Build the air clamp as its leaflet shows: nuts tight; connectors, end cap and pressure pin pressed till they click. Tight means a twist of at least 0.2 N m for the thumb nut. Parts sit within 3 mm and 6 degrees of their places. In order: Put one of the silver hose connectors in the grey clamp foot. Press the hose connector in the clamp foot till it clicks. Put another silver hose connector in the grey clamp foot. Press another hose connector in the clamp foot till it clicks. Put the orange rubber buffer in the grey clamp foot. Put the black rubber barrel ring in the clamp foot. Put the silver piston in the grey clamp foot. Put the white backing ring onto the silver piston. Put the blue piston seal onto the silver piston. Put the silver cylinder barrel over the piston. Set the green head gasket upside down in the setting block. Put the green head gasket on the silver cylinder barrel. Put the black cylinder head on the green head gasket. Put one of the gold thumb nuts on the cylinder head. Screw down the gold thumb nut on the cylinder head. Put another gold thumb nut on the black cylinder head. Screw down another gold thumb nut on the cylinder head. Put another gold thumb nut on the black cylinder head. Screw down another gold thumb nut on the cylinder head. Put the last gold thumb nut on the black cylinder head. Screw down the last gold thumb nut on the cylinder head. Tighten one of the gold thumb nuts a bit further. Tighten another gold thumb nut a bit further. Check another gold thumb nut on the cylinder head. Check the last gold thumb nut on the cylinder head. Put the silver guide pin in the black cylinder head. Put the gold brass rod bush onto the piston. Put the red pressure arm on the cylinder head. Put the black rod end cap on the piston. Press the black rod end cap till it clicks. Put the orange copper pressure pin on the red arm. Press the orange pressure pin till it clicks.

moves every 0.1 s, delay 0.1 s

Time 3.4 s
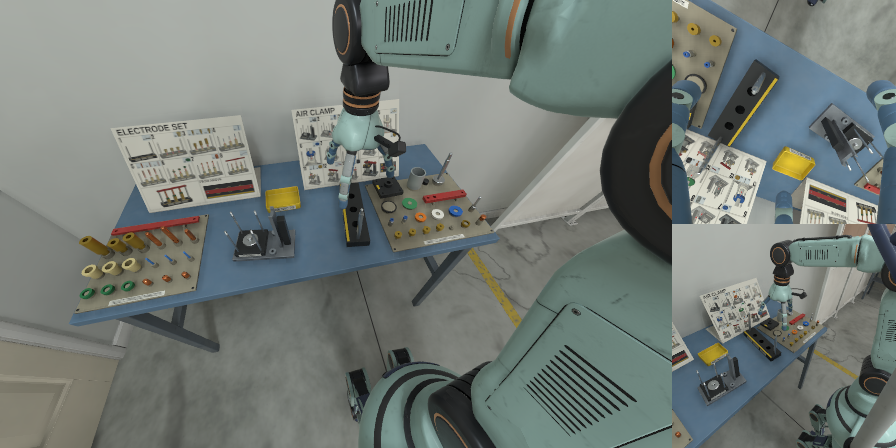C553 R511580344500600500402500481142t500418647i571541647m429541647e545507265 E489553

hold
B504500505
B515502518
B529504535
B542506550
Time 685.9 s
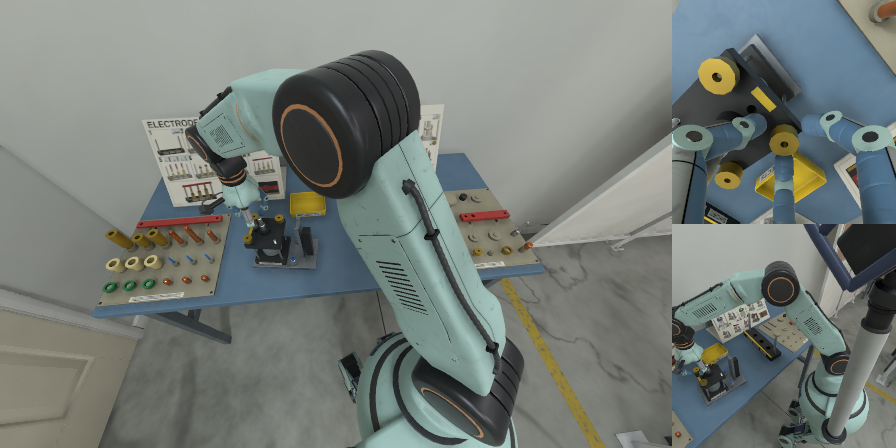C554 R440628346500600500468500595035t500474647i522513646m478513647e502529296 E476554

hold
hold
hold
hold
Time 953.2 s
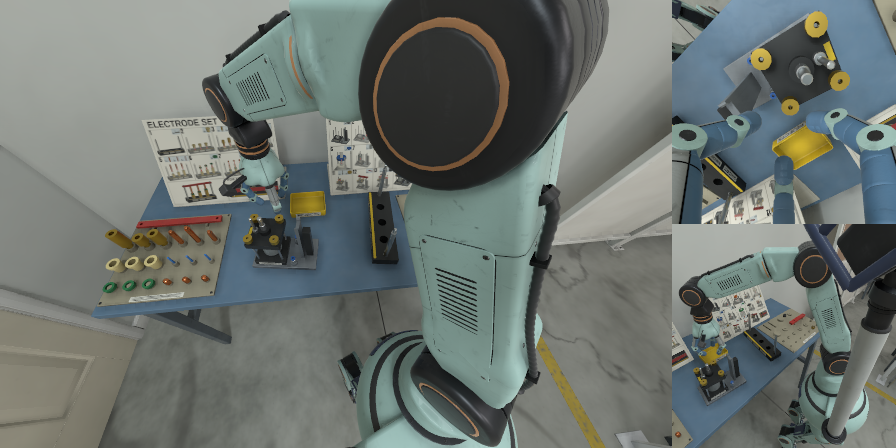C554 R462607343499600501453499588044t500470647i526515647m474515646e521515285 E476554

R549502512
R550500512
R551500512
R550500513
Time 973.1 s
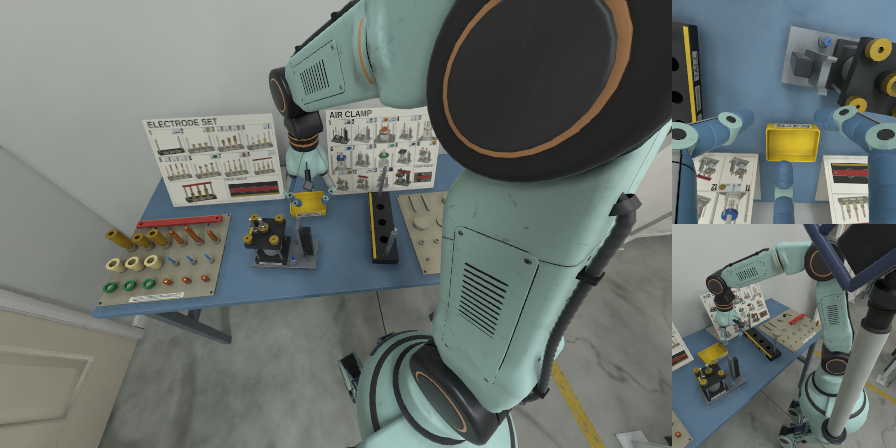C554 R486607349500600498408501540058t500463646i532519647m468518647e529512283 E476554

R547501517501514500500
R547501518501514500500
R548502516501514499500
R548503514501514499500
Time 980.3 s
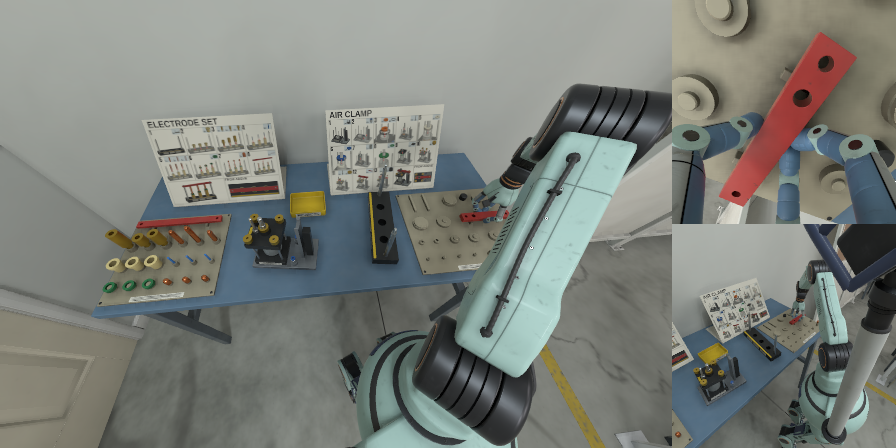C554 R630657374500600500489500599020t500472647i506511643m492511642e585543319 E476554

Rt500496500i506502500m495502500
Rt500492500i517506502m486505502
Ri519506503m483505504
Rt500499500i514504503
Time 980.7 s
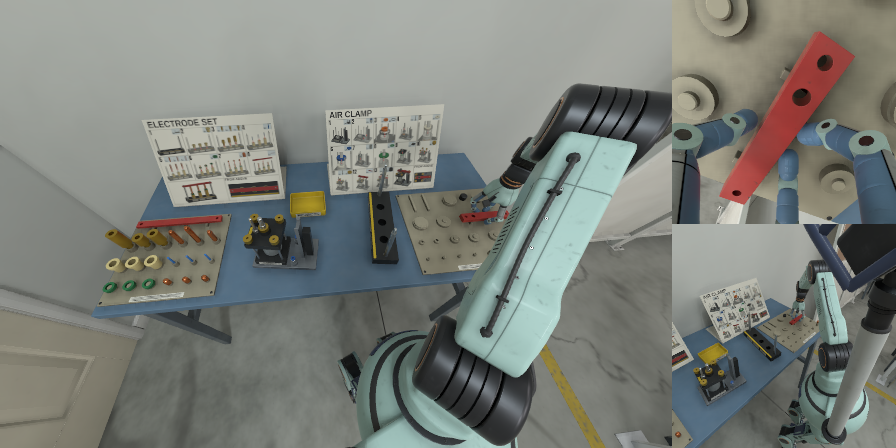C554 R630657374500600500489500599038t500464647i518515644m482514643e585543319 E476554

Rt500503500i507501502
Ri503500501m496501501
hold
R500501500i501500500
R500503499i501500500
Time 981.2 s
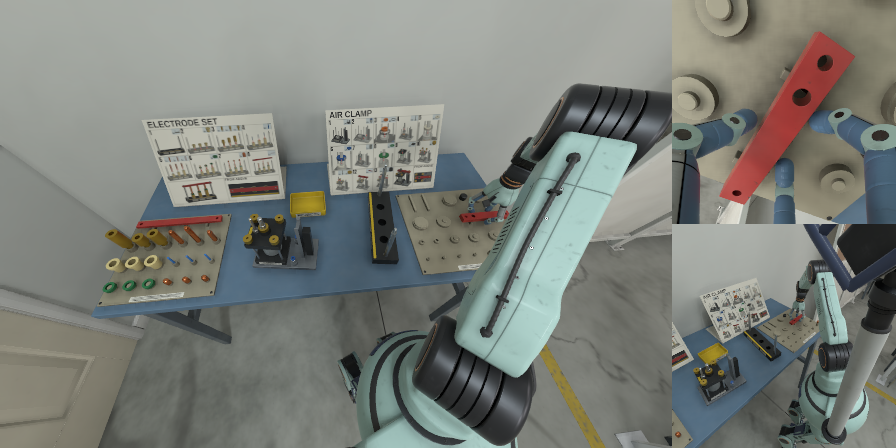C554 R630657374500600500489500599050t500466647i528517646m472517646e585543319 E476554

R500504499
R501503500
hold
hold
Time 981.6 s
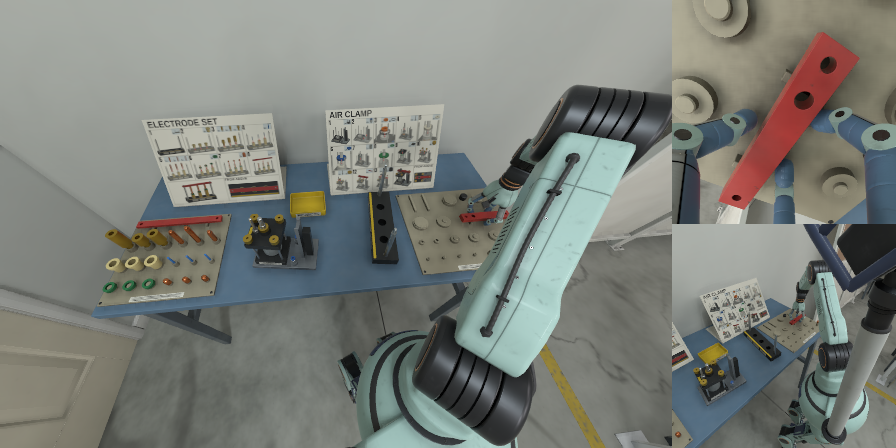C554 R630658373500600500489500599051t500466647i529517646m471517646e586544319 E476554

Rt500502499i499499500
Rt500506499i496498500m503498500
Rt500505500
Rt500504500i496498500m503498500
Rt500499500i496497500m503498500
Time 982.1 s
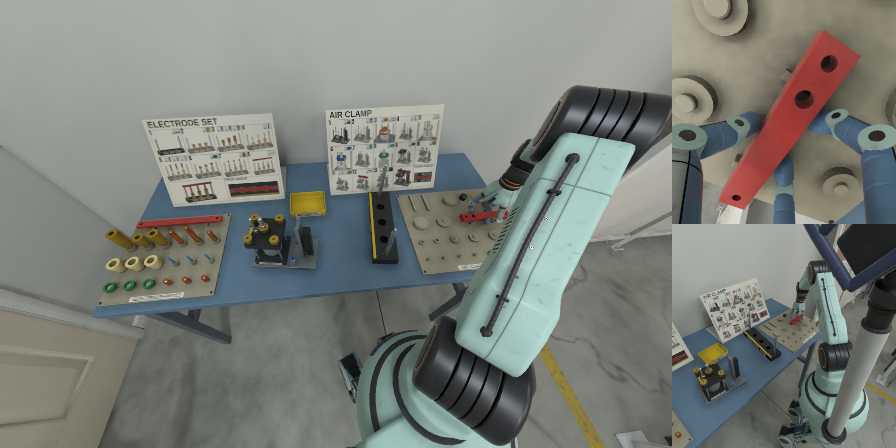C554 R630658373500600500489500599043t500471647i525515646m474515646e586544319 E476554

Ri496497500m503498500
Ri496497500m503498500
Ri496497500m503498500
Ri496497500m503498500
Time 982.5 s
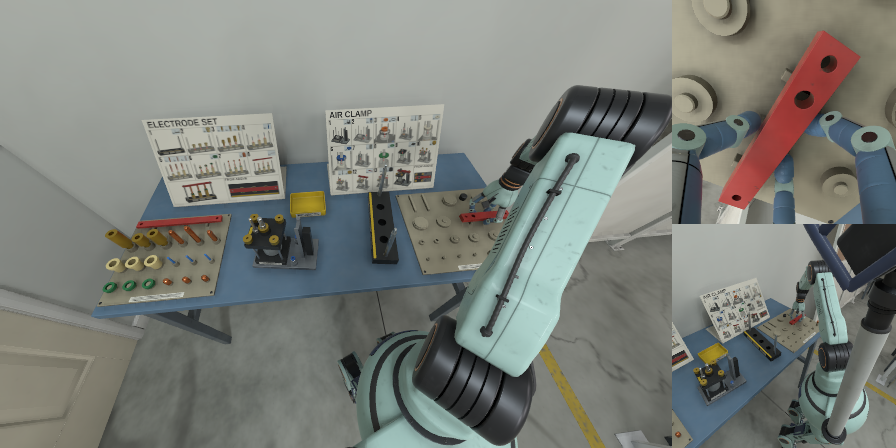C554 R630658373500600500489500599038t500469646i521512647m477513646e586544319 E476554

Ri495497500m503498500
Ri500500499m503498500
Rm503498500
Rm501499500
Rt500506498i492495497m506496497
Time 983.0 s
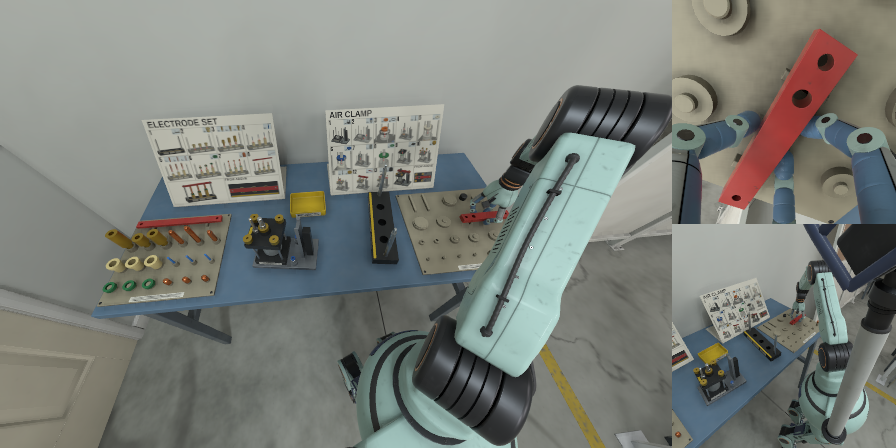C554 R630658373500600500489500599035t500469646i519512646m480512646e586544319 E476554

Rt500512496i484490493m513492493
Rt500515494i480488490m517489490
R500500500t500515495i487490493m513491493
Rt500517494i493490495m507491496
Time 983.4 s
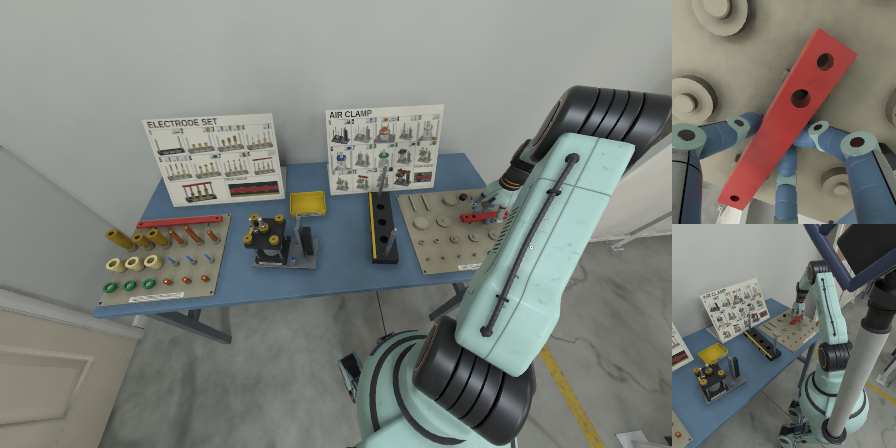C554 R630658373500600500489500599020t500470646i508509642m490509642e586544319 E476554

Rt500515495i492490495m507492496
Ri492490494
hold
hold
R500499500
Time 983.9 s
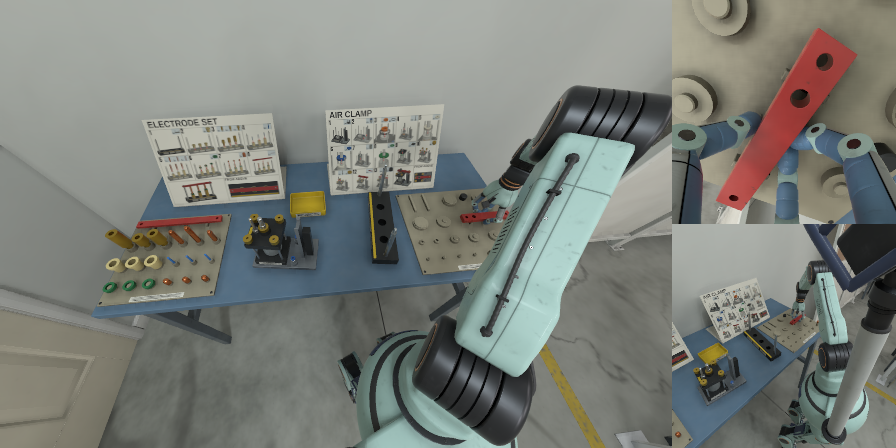C554 R630658373500600500489500599019t500470646i506509642m492509642e586544319 E476554

R500497500
R500495500
R500493500
R500492499
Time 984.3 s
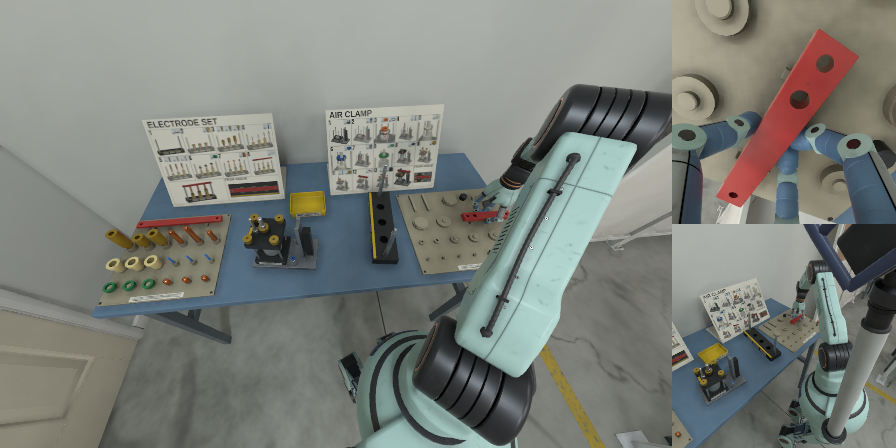C554 R630657373500600500489500599019t500470646i506509642m492509642e585544319 E476554

R500490499
R500489500
R500489500
R500491500
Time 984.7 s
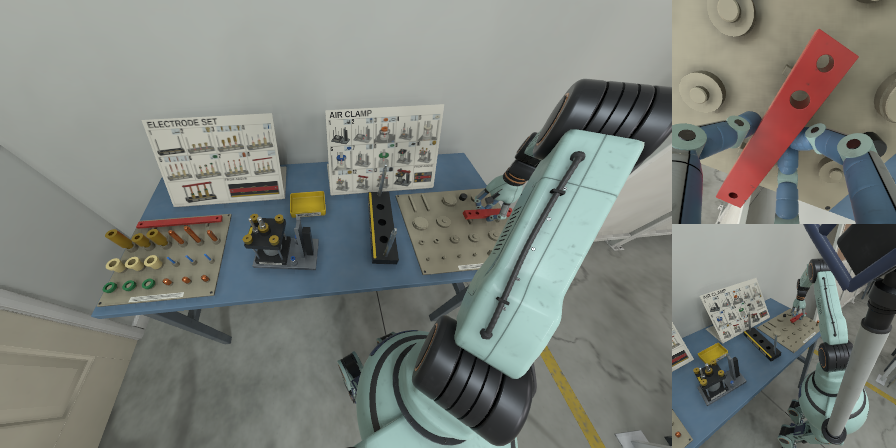C554 R630653373500600501489499599019t500470646i506509642m492509642e585542318 E476554

R500494500
R500496500
hold
hold
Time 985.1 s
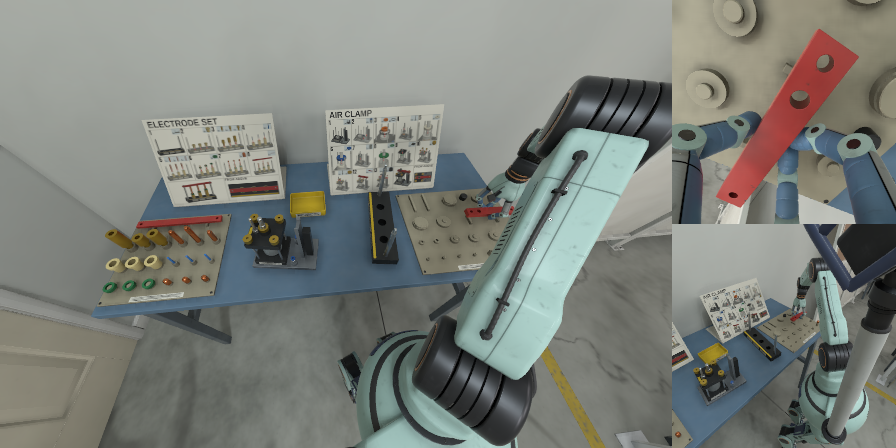C554 R630651373500600501489499599019t500470646i506509642m492509642e584540317 E476554

Rt500516494i494490494m505492495
hold
hold
hold
hold
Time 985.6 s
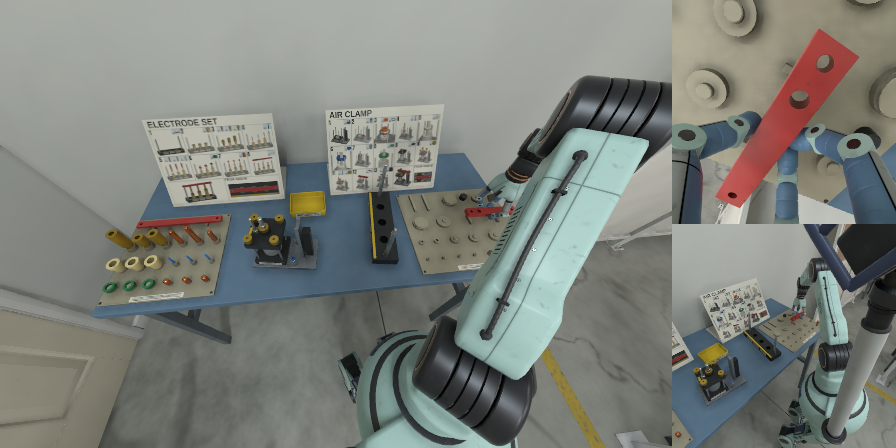C554 R630651373500600501489499599018t500470646i506508642m492508642e584540317 E476554

hold
hold
hold
hold
hold
hold
Ri495490495m504491496
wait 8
R500499500
R500495500
R499489500i496489496
R499483500
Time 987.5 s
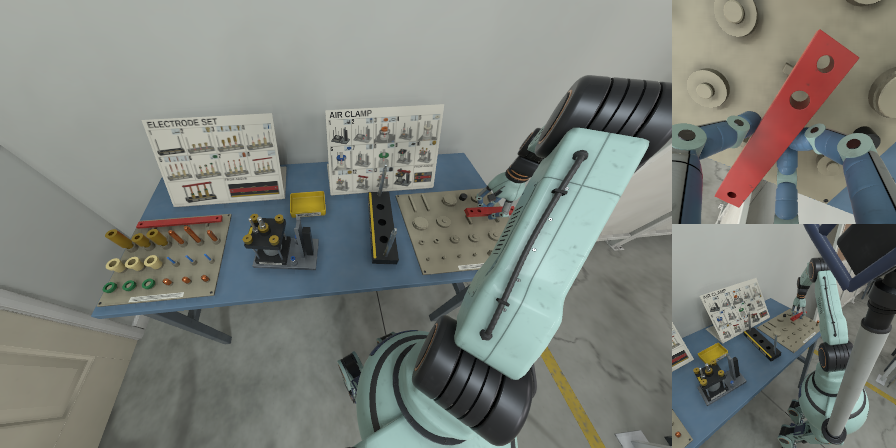C554 R630649373500600500489500599018t500470646i506508642m492508642e583539316 E476554

R499479500
R497475500
R492472500
R480475498499501500500
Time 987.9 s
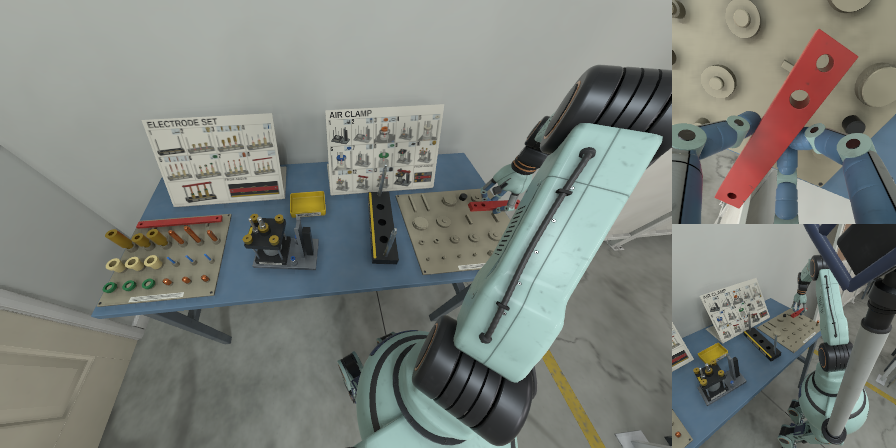C554 R630641373500600501489499599018t500470646i506508642m492508642e582536314 E476554

R469479496
R463481495498501500500
R462482495498501500500
R462483495498501500500
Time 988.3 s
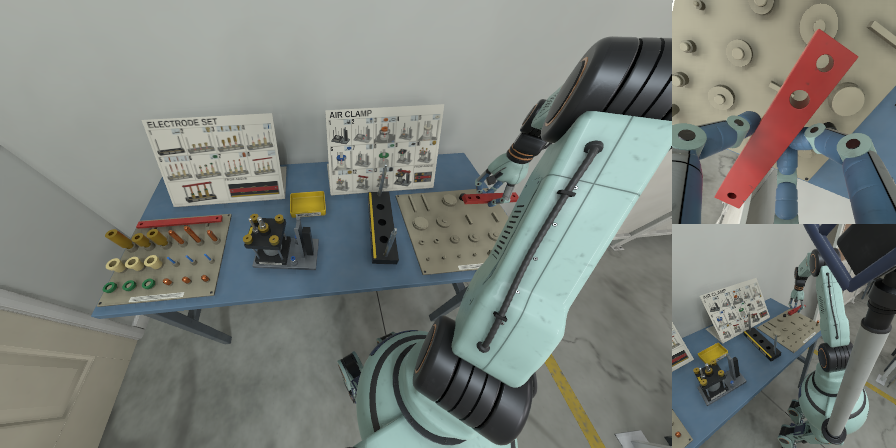C554 R618632372500600499490501600018t500470646i506508642m492508642e573528309 E476554

R462484495
R461484495499501500500
R460483496498501500500
R460483496498501500500
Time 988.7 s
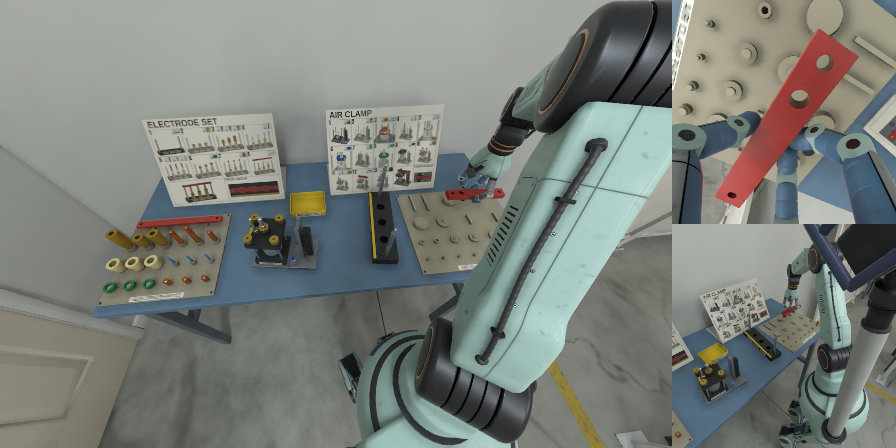C554 R601625370501600498492502600018t500470646i506508642m492508642e563521303 E476554

R460484496
R459486496499501500500
R459488496498502500500
R459488496
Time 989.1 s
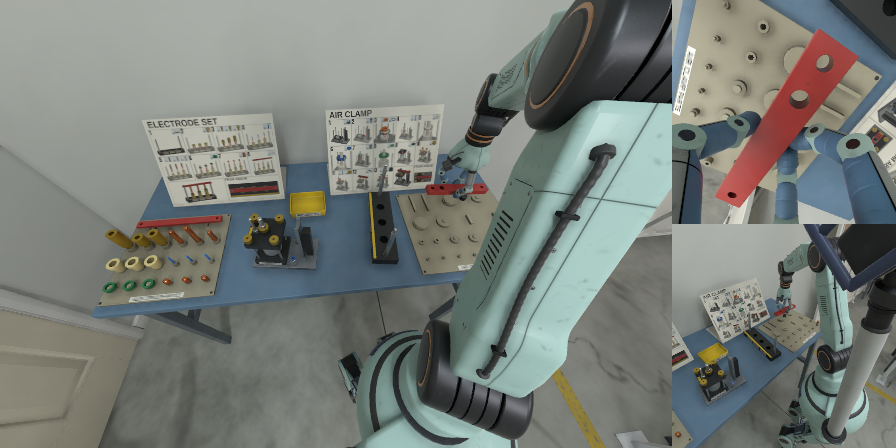C554 R583618368502600496493504600018t500470646i506508642m492508642e554516297 E476554

R459489495499501501500
R458491493499501501500
R458493492498501500500
R460491493498501500500
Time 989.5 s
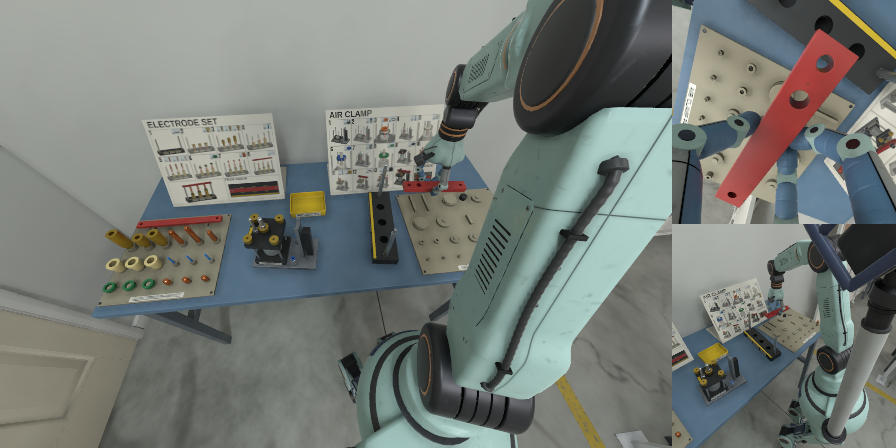C554 R562613365502600494496506600018t500470646i506508642m492508642e546513291 E476554

R461489494
R460490494499501500500
R458491495499502500500
R457491496i497488495
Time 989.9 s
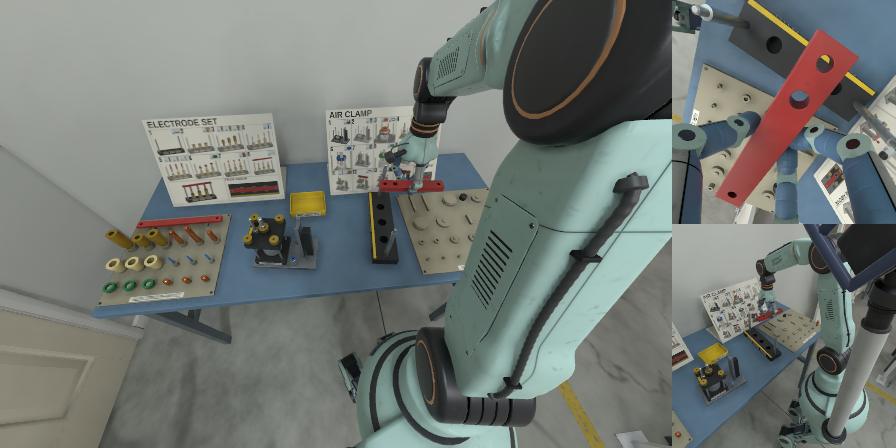C554 R547610362503600492497508600018t500470646i506508642m492508642e543512287 E476554

R457491496498501501500
R457491494
R459492493498501500500
R460495492
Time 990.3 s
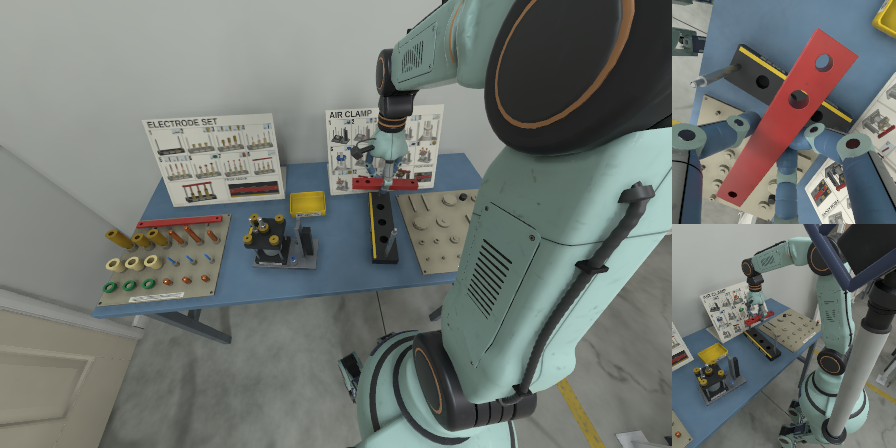C554 R526605359503600490499510600018t500470646i506508642m492508642e538511285 E476554

R460499491
R460500489t500517494m503491497
R459499487
R458498486
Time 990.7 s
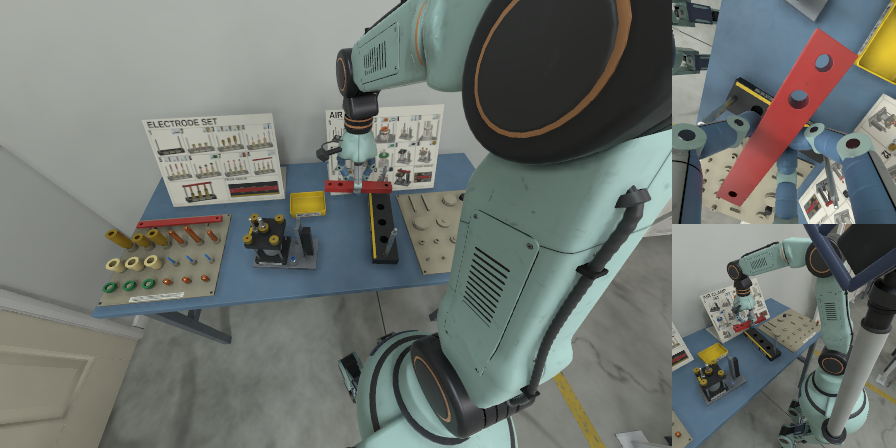C554 R510605355503599490500510599018t500470647i506508642m492508642e535511285 E476554

R457498486
R459498487
R460498487499501501500
R461499487
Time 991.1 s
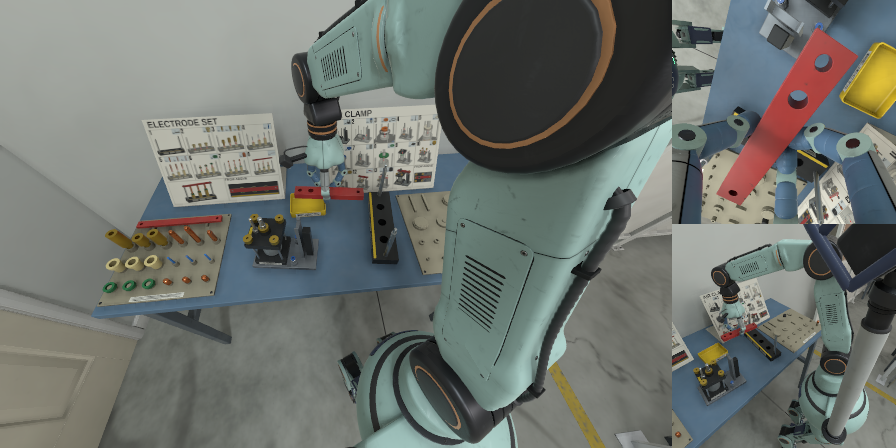C554 R492604349503599490500510599018t500469647i506507642m492507642e530512285 E476554

R462499488
R464499489
R467499489
R470500490
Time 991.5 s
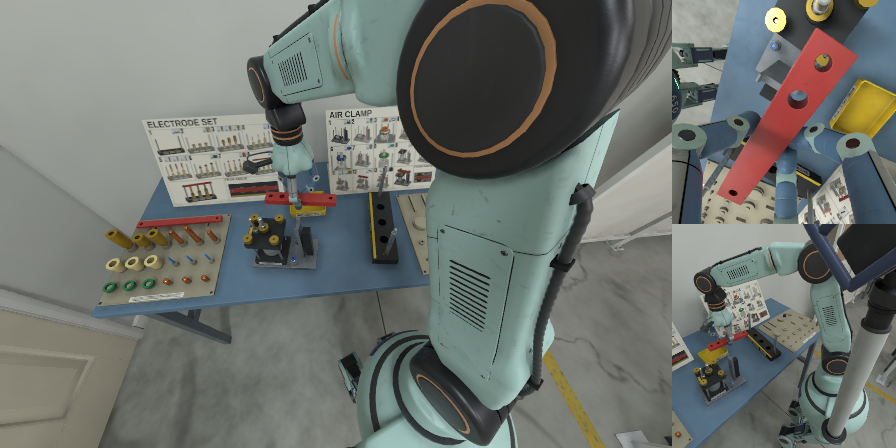C554 R473604343503599489501511599018t500469647i506507642m492507642e523515287 E476554

R474499492
R479501494
R483504495
R489508497
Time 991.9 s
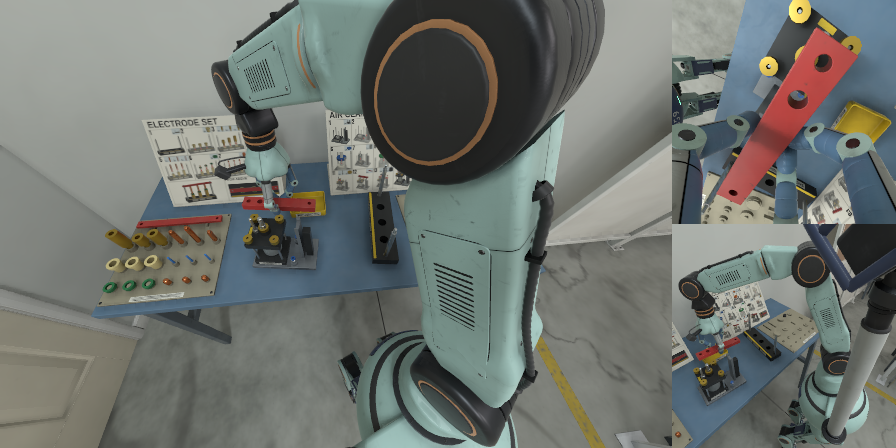C554 R463604340503599489501511599018t500469647i506507642m492507642e520516287 E476554

R495511499t500518493i497489496
R499511500
R500510500
R500507500
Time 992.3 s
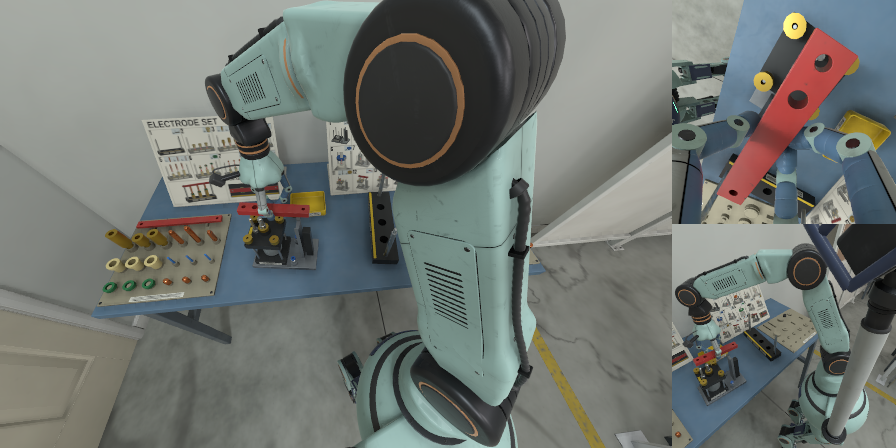C554 R460609339503599489501511599018t500469647i506507642m492507642e517518289 E476554

R500505500
hold
hold
hold
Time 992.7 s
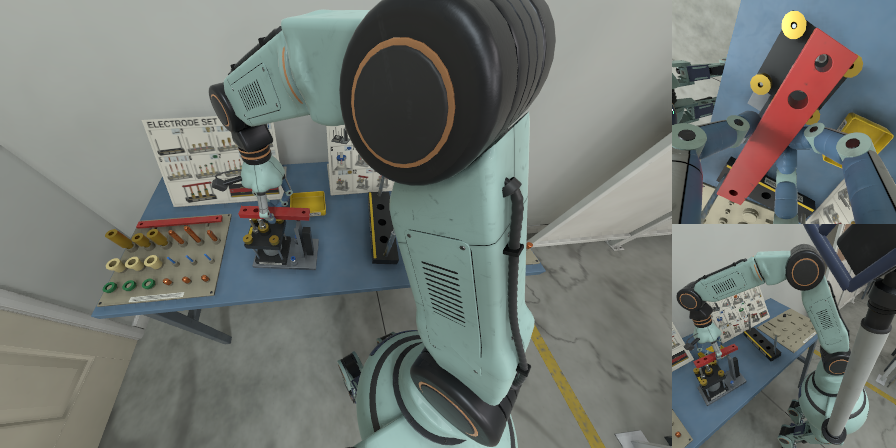C554 R460611339502599489500511599018t500469647i506507642m492507642e517518289 E476554

R500501500500501499500
R500503500500502498500
R500505500500502498500
R500505500501502498500
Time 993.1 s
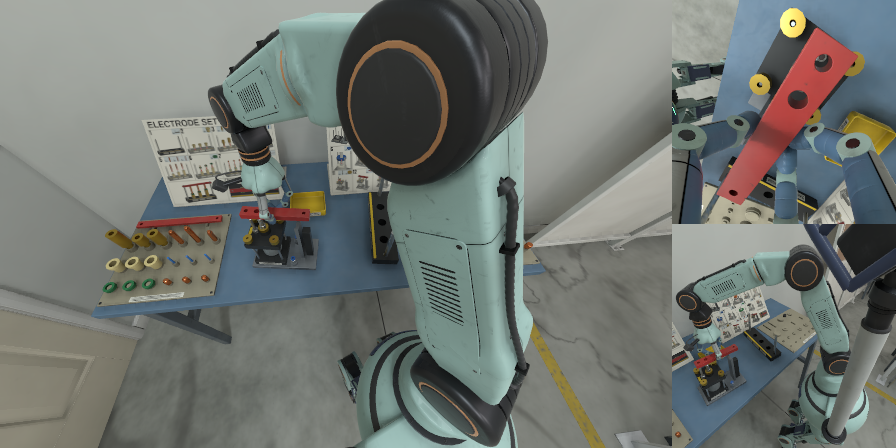C554 R460612339504599489503511599018t500469647i506507642m492507642e516518290 E476554

R500505499501502498500
R499504499
R499502500500501499500
hold
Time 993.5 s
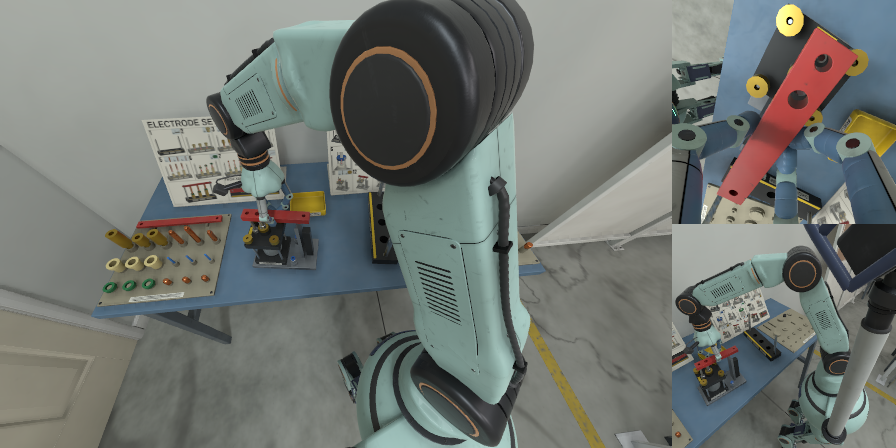C554 R460614339506599490505510599018t500469647i506507642m492507642e515519290 E476554

hold
R500500500i498489497m502491497
R499501501
R499502501
R500503500
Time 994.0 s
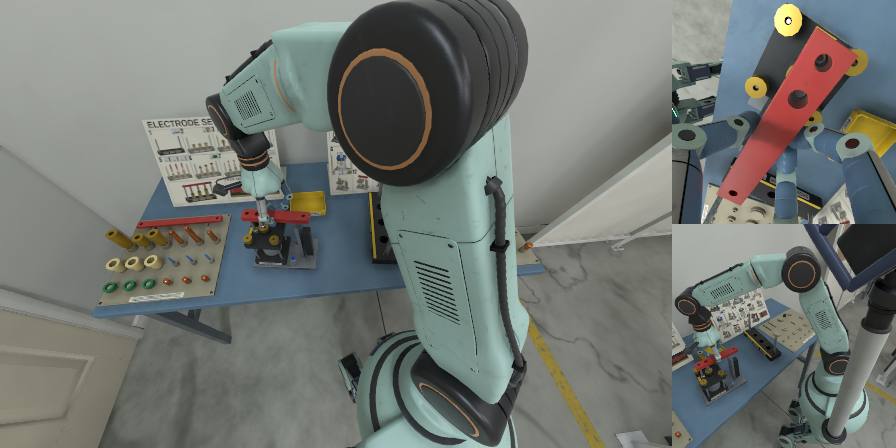C554 R459615339506599490506510599018t500469647i506507643m492507642e514520291 E476554

R500503500
R500502500
hold
R500500500
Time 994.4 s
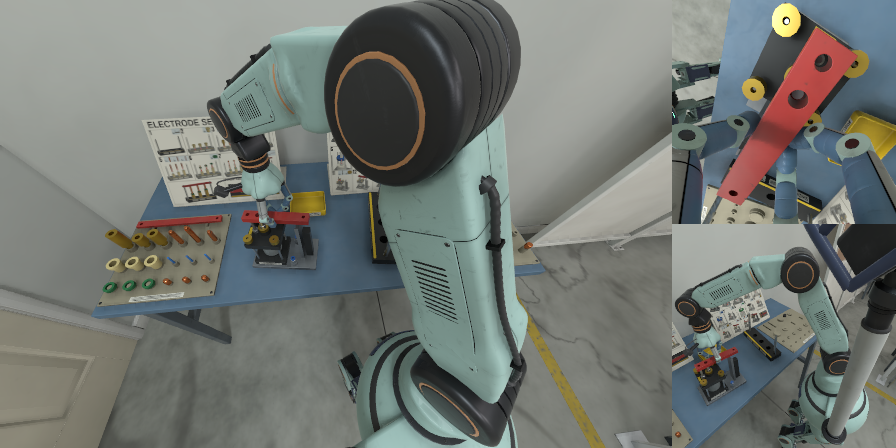C554 R459616339506599490506510599018t500469647i506507643m492507642e514520291 E476554

hold
hold
R499501500
R499502500
R500503499
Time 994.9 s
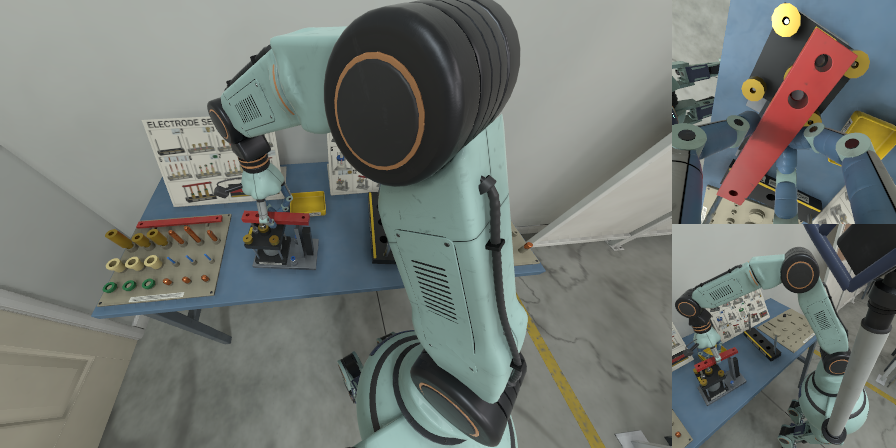C554 R459616339506599490506510599018t500469647i506507643m492507642e514520291 E476554

R500503499
R500502500501499500500
R500503501
R500503500501499501500
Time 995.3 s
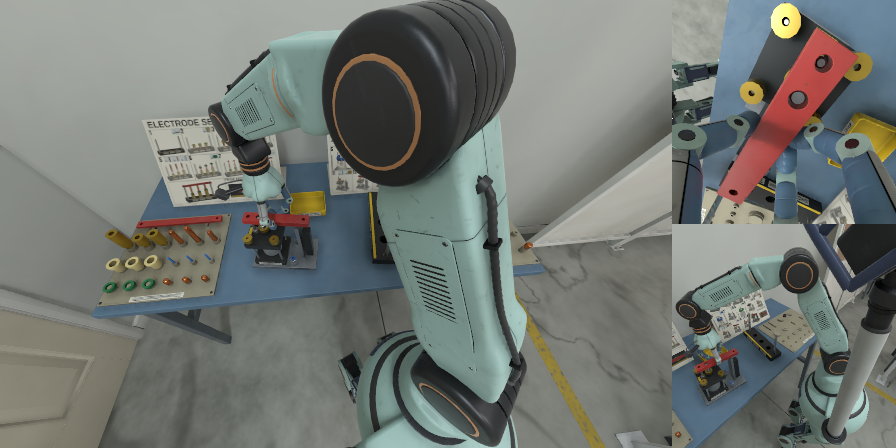C554 R459618339506599490505509599018t500469647i506507643m492507642e513520291 E476554

R500502500
R500500500500499501500
hold
hold
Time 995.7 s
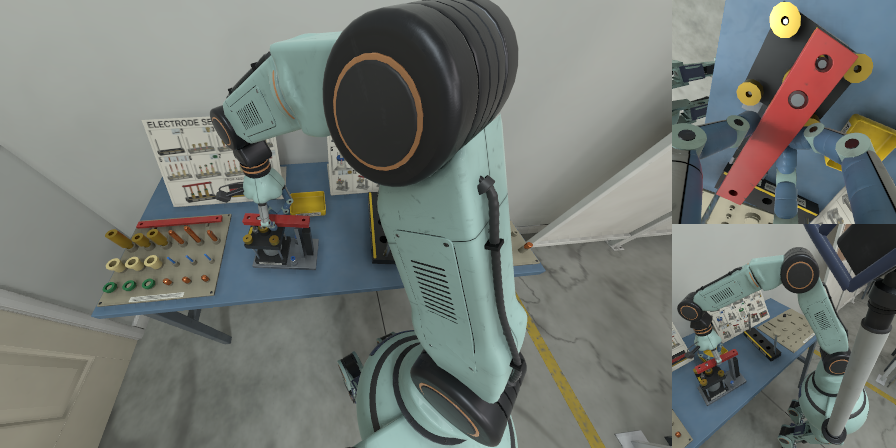C554 R459619339505599491504509600018t500469647i506507643m492507642e514520291 E476554

R501501501
R501503501500499500500
R501504500
R501503500
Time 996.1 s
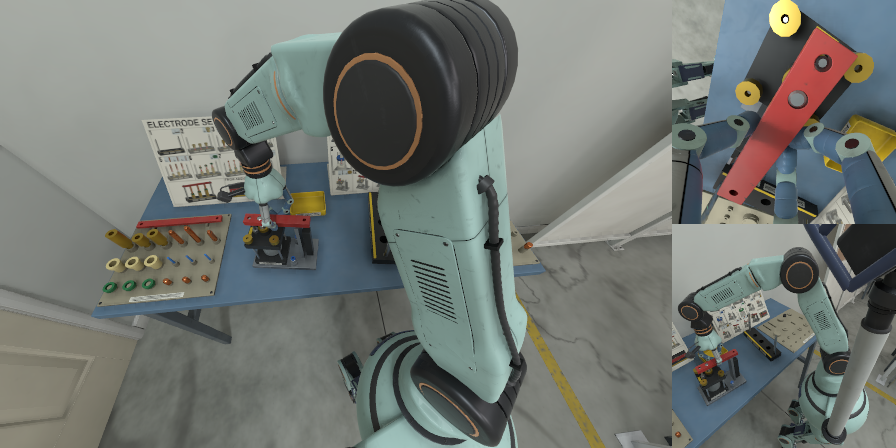C554 R460620340505599491502509600018t500469647i506507643m492507642e514520292 E476554

hold
R500500500
hold
hold
R500501500
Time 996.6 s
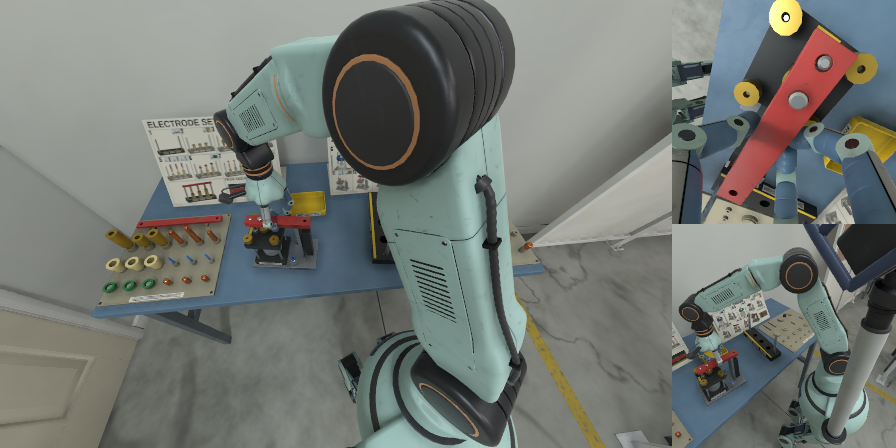C554 R460621340505599491502509600018t500469647i506507643m492507642e513520292 E476554

R500503500
R500504500
R501503500
R501502500
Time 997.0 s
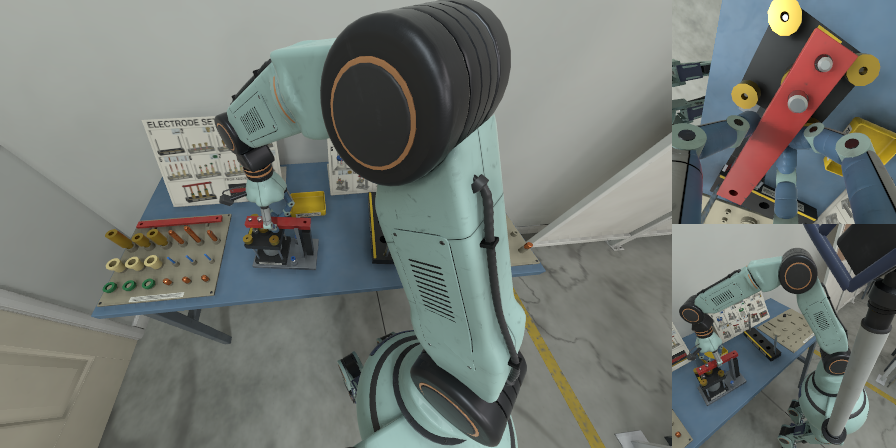C554 R460622340505599491502509600018t500469647i506507643m492507642e513521292 E476554

R500502500m501491497
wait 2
R500502500t500509497i499495498m501496499
Rt500501500i499500500m501500500
Rt500498500i502501500m498501500
R500502500t500496500i504502500m496502500
Rt500490500i517508502m483508502
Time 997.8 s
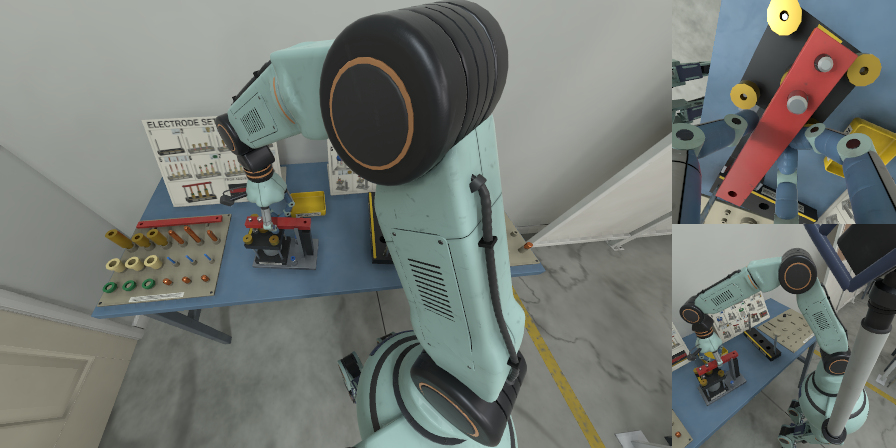C554 R460623340505599491502509600021t500467647i507509643m491509642e513521292 E476554

Rt500487500i528512503m475512504
Rt500494500i522509503m481509504
Rt500502500i512505502
Rt500506500
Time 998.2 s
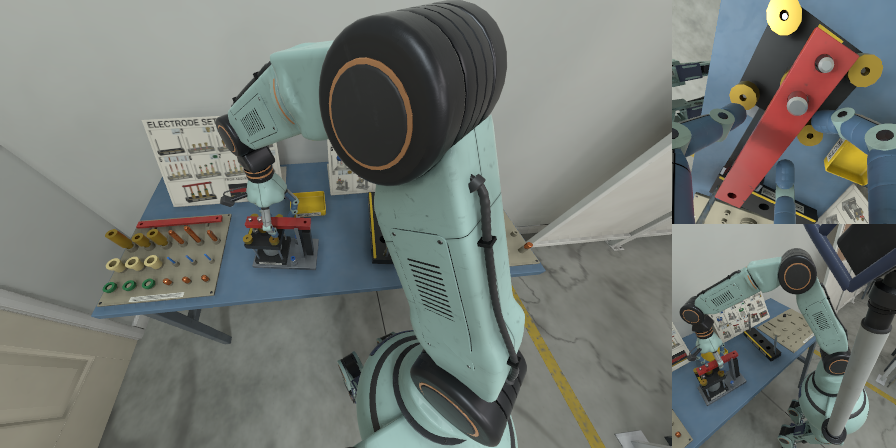C554 R460623340505599491502509600061t500456647i531519646m470519646e513521292 E476554

Rm498500500
hold
hold
R500499499
R500498498
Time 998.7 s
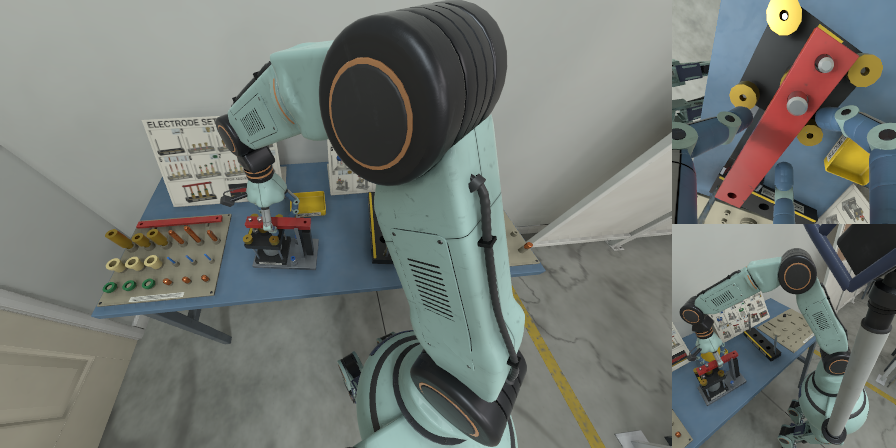C554 R460623340505599491502509600060t500462647i533520647m467519646e513521292 E476554

R500494498
R499490499
R500484500
R501477500
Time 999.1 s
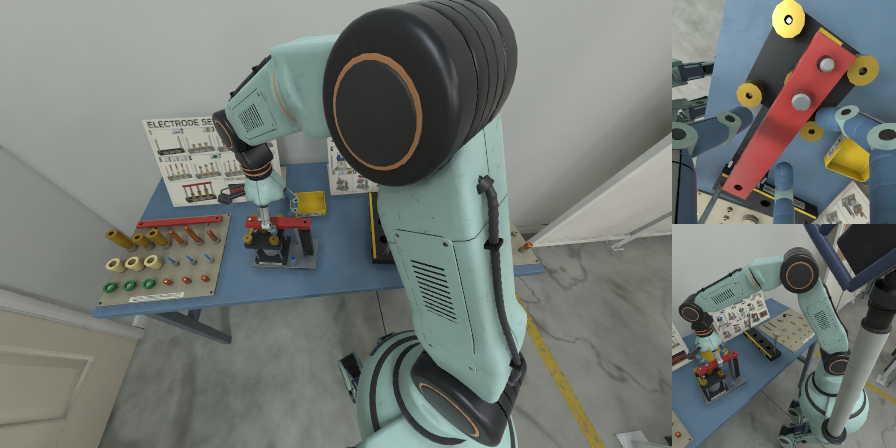C554 R459620339505599491502509600060t500462647i533520647m467519646e514520291 E476554

R505473501
R512475503
R522482508501499500500
R534492514501498501500
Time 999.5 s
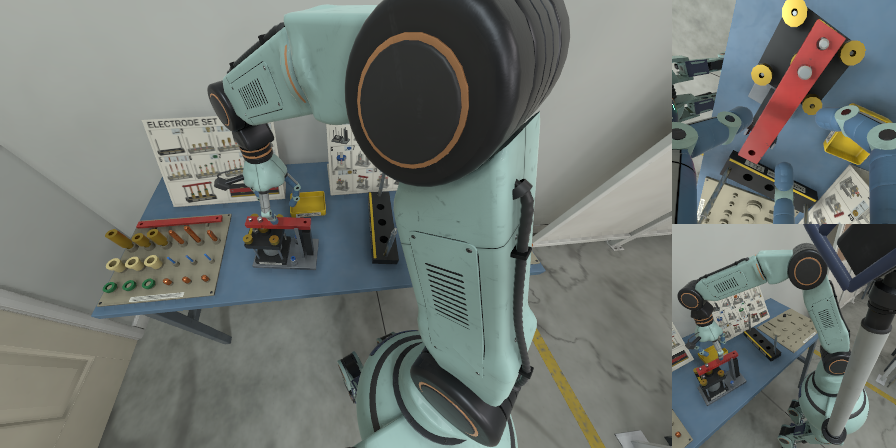C554 R463609340505600492502508600060t500462647i533520647m467519646e518517288 E476554

R543498517501498501500
R547500518502498501500
R547500518502497501500
R547500518502497501500
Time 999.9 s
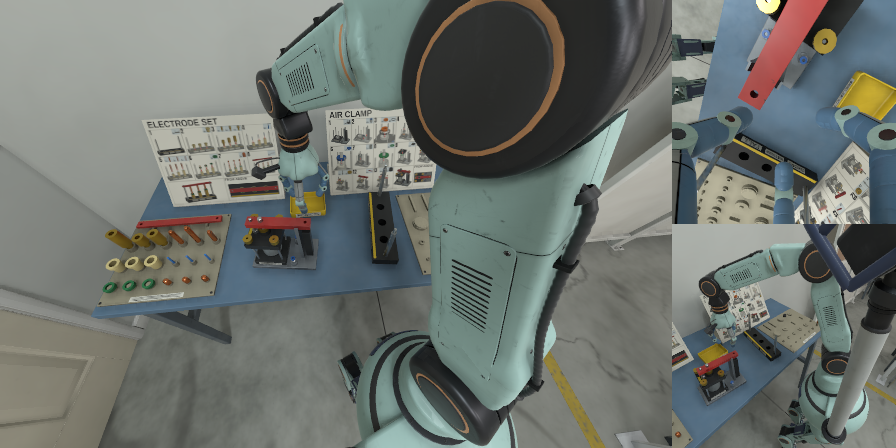C554 R482608348503600494499506600060t500462647i533520647m467519646e526514286 E476554

R547500518502498500500
R546500516502498500500
R545500515502498500500
R545500516502498501500
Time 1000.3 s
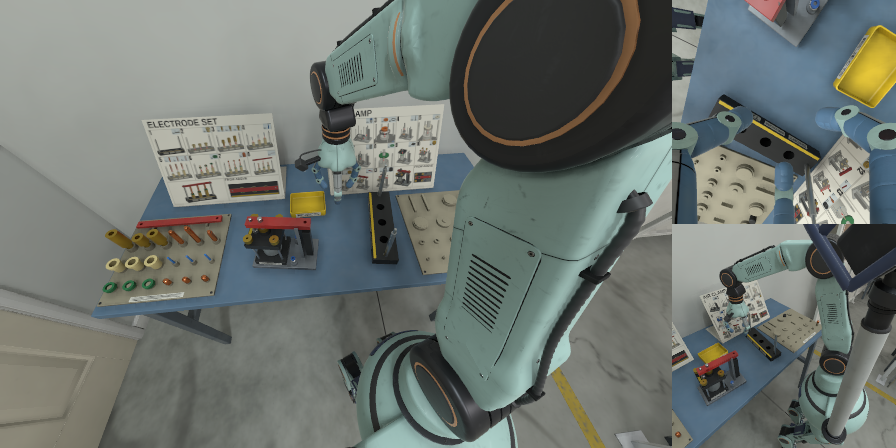C554 R502608355501600497495503600060t500462647i533520647m467519646e533511284 E476554

R546501518502498501500
R547503520502498500500
R547506519
R547511517501499499500
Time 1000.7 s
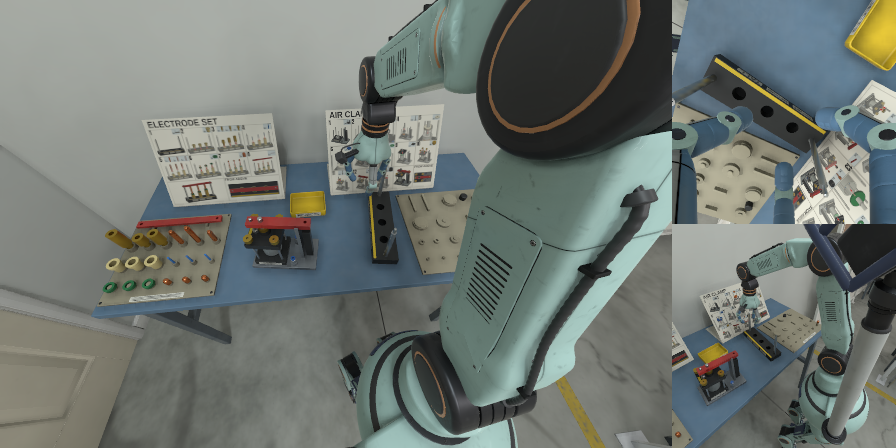C554 R525609365499600499492501600060t500462647i533520647m467519646e538512286 E476554

R548514516
R548514515
R547514515
R546515516
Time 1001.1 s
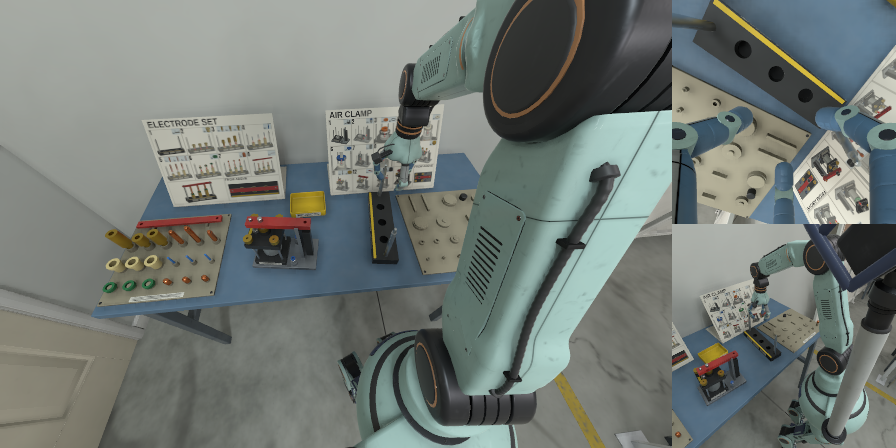C554 R544614370499600499491501600060t500462647i533520647m467519646e542513291 E476554

R545515517
R543514516
R544513514
R544512513
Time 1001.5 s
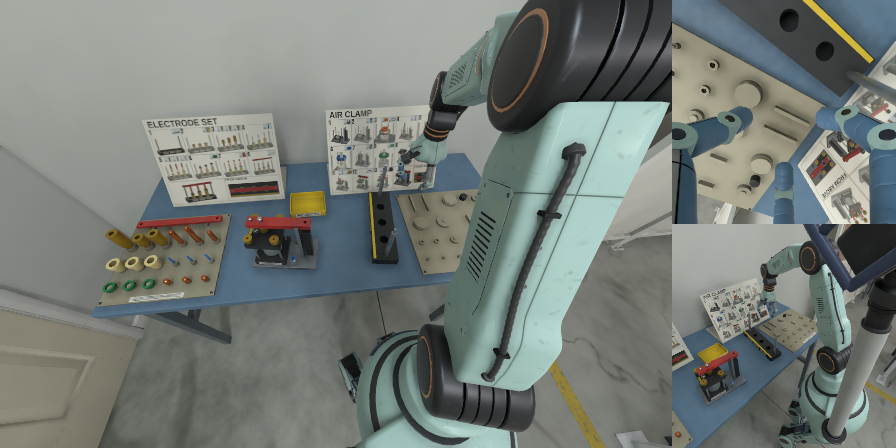C554 R566621378500600499491501600060t500462647i533520647m467519646e550519303 E476554

R545512514
R545513516
R545515516
R545516514
